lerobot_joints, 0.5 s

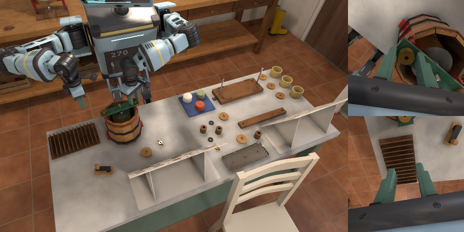R joints 127 61 -89 115 104 -100 138, 422 -297 300, 0 0 -100, 99 13 0, 33. L joints 129 2 -104 93 -71 76 120, 411 -62 221, 0 0 -100, 55 -84 -1, 33. Torso joints 456. Base. Camera 1226 -202 1094, -58 26 -78, 37 93 3
{"right_j1.pos": 126.9, "right_j2.pos": 61.1, "right_j3.pos": -89.1, "right_j4.pos": 115.2, "right_j5.pos": 103.7, "right_j6.pos": -100.1, "right_j7.pos": 137.7, "right_grip.pos": 30, "left_j1.pos": 129.1, "left_j2.pos": 2.2, "left_j3.pos": -104.1, "left_j4.pos": 93.5, "left_j5.pos": -71.5, "left_j6.pos": 76.5, "left_j7.pos": 120.0, "left_grip.pos": 30, "t1.pos": 455.8, "forward.pos": 0.0, "left.pos": 0.0, "turn_left.pos": 0.0}

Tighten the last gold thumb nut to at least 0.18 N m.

{"right_j1.pos": 127.1, "right_j2.pos": 61.1, "right_j3.pos": -89.0, "right_j4.pos": 115.3, "right_j5.pos": 103.8, "right_j6.pos": -100.2, "right_j7.pos": 137.8, "right_grip.pos": 30, "left_j1.pos": 127.2, "left_j2.pos": 2.8, "left_j3.pos": -101.6, "left_j4.pos": 93.6, "left_j5.pos": -73.9, "left_j6.pos": 78.8, "left_j7.pos": 91.0, "left_grip.pos": 0, "t1.pos": 455.2, "forward.pos": 0.0, "left.pos": 0.0, "turn_left.pos": 0.0}
